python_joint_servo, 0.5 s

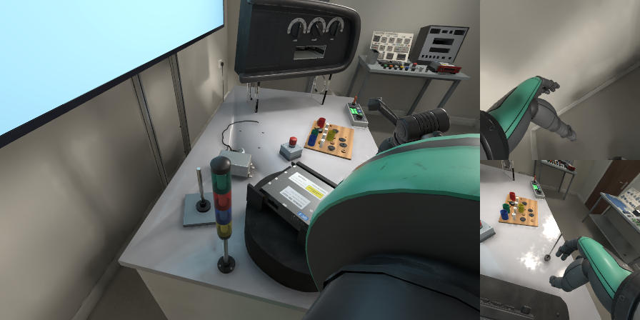R joints -38 29 71 119 28 -87 62, 164 -682 1021, 24 -2 -97, -10 -100 0, 44, tips 15 17 125, 24 77 125, 6 77 126, -10 41 66, -22 39 59. L joints 9 29 -12 121 2 -97 52, 449 280 947, -1 0 -100, -82 -57 1, 96, tips 15 12 123, 21 -106 124, 4 -106 125, -13 -107 122, -28 -104 102. Torso joints 344. Base. Head -42 38. Camera 80 -58 1412, 56 -53 -64, -67 -74 2
right.servo_j([-0.656, 0.508, 1.236, 2.071, 0.493, -1.517, 1.076])
right.gripper.move(0.044)
right.move_thumb(0.015, 0.017, 0.125)
right.move_index(0.024, 0.077, 0.125)
right.move_middle(0.006, 0.077, 0.126)
right.move_ring(-0.010, 0.041, 0.066)
right.move_little(-0.022, 0.039, 0.059)
left.servo_j([0.159, 0.503, -0.213, 2.109, 0.027, -1.700, 0.907])
left.gripper.move(0.096)
left.move_thumb(0.015, 0.012, 0.123)
left.move_index(0.021, -0.106, 0.124)
left.move_middle(0.004, -0.106, 0.125)
left.move_ring(-0.013, -0.107, 0.122)
left.move_little(-0.028, -0.104, 0.102)
torso.move(0.344)
base.move(0.000, 0.000, 0.000)
head.move(-0.732, 0.662)

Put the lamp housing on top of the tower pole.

right.servo_j([-0.657, 0.473, 1.254, 2.027, 0.494, -1.453, 1.035])
right.move_little(-0.021, 0.039, 0.059)
left.servo_j([0.159, 0.502, -0.214, 2.110, 0.026, -1.701, 0.907])
